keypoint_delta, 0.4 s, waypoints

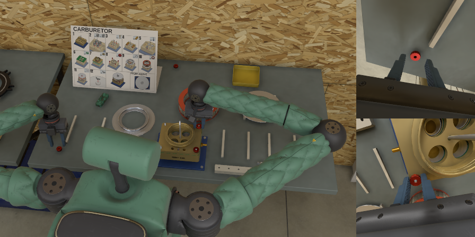R 54 1397 1158, 1 100 1, -99 1 12, 23. L -557 1471 1130, 1 97 -22, 100 0 3, 42. Base. Camera 1512, -2 76 65, 100 2 0

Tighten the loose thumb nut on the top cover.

R498499499467501487530500509 L500500500 B500500500
